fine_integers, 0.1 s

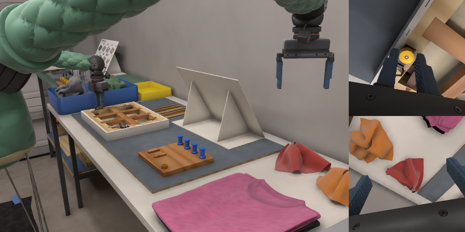R 734 -624 322, 0 0 -100, -63 78 0, 110. L 681 472 73, 0 0 -100, 17 -99 0, 24. Base. Camera -107 -1094 530, 60 74 -30, 76 -64 -4
73392,-62407,32198,-10400,29590,0,11000,68078,47152,7314,31278,2706,9,2449,0,0,0

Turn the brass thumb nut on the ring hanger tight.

73384,-62425,32188,-10401,29590,-2,11000,68062,47126,7274,29740,10118,-8,2449,2,-3,-1
